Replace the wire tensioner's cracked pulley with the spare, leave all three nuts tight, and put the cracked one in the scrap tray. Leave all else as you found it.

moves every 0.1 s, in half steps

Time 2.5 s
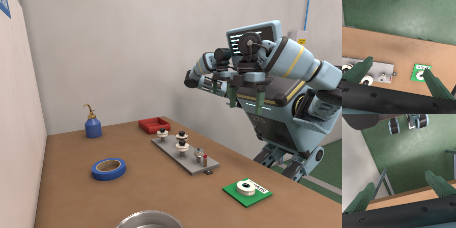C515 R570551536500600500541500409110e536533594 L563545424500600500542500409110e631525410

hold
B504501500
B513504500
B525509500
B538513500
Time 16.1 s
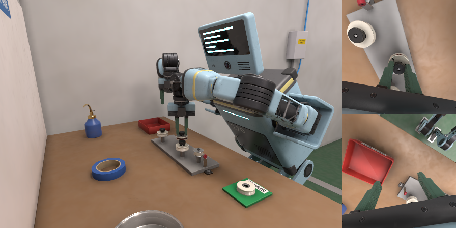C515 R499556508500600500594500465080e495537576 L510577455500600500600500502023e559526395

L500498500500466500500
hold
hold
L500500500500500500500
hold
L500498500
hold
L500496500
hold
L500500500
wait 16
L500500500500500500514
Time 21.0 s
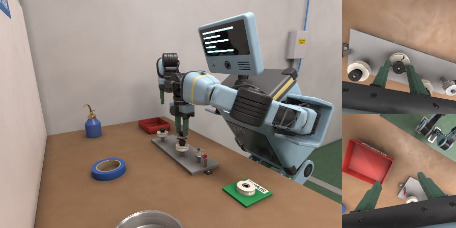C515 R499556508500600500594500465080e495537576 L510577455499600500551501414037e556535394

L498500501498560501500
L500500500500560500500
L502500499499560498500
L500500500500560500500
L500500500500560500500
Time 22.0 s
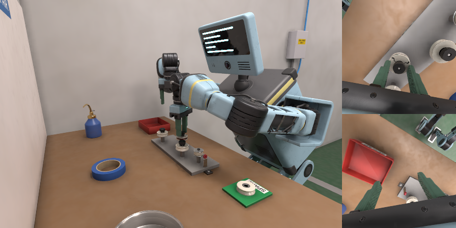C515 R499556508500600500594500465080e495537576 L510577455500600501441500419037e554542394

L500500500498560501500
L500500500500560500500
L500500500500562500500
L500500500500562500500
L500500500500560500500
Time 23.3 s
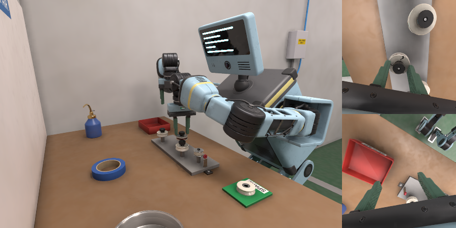C515 R499556508500600500594500465080e495537576 L510577455500600501401500483037e553546395

L501500502500500500496
hold
L500500500500500500496
hold
L500500500500500500496
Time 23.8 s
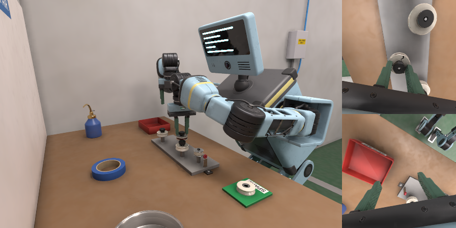C515 R499556508500600500594500465080e495537576 L510577455500600501401500483026e553546395

hold
L500500500500500500496
hold
L502500499500500500496
hold
L502500499499500498496
L500500500500500500505
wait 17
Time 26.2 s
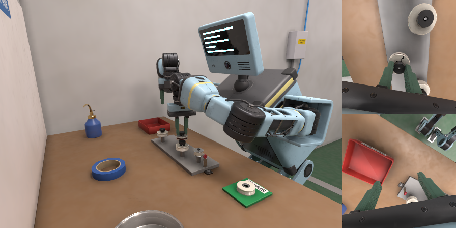C515 R499556508500600500594500465080e495537576 L510577455500600501401500483023e553546395

L500500500500490500500
L500500500500460500500
L500500500500434500500
L500500500500424500500
L500500500500422500500
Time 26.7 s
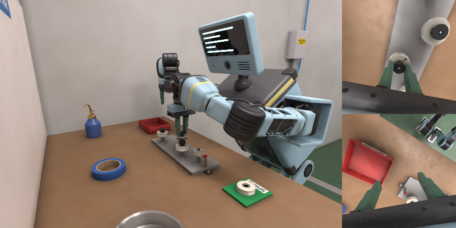C515 R499556508500600500594500465080e495537576 L510577455500600501417500444023e553545395

L500500500500422500500
L500500500500422500500
L500500500500422500500
L500500500500424500500
L500500500500422500500
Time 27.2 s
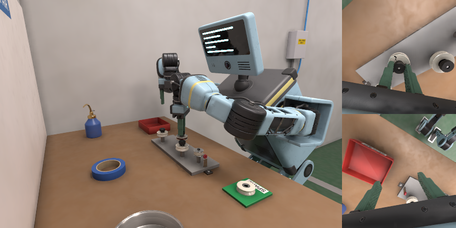C515 R499556508500600500594500465080e495537576 L510577455499600500478500403023e553544395

L502500499500422500500
L502500499500422500500
L500500500500422500500
L500500500500422500500
L500500500500422500500
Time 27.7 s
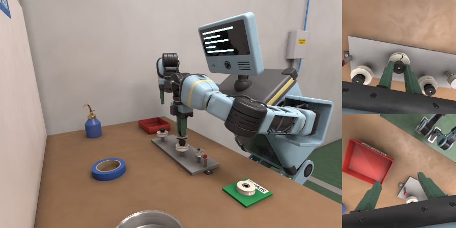C515 R500556508500600500594500465080e495537576 L510577455499600499550500413023e554542394

L500500500500420500500
L500500500500420500500
L500500500501422502500
L500500500501422502500
L500500500500422500500
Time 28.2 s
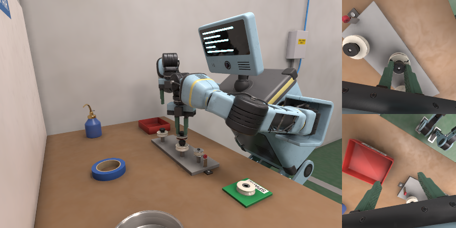C515 R499556508500600500594500465080e495537576 L510577455500600499596500471023e554541394

L500500500500422500500
L500500500500432500500
L500500500500462500500
L500500500500488500500
hold
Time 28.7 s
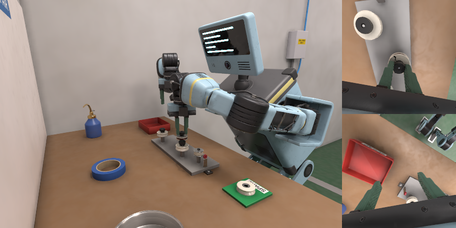C515 R499556508500600500594500465080e495537576 L510577455500600499599500517023e555539394

hold
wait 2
L500498500e503490501
hold
L500500500
hold
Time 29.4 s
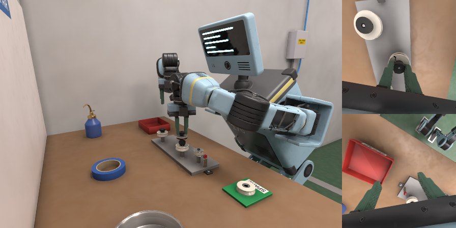C515 R499556508500600500594500465080e495537576 L510577455500600499599500517023e555538394

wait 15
L500500500500500500514
hold
hold
hold
hold
hold
hold
hold
hold
hold
hold
L500500500500508500500
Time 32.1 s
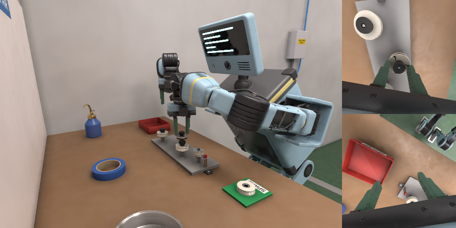C515 R499556508500600500594500465080e495537576 L510577455500600499599500517037e555538394

L500500500500530500500
L500500500500552500500
L500500500500560500500
L500500500500560500500
L500500500500560500500
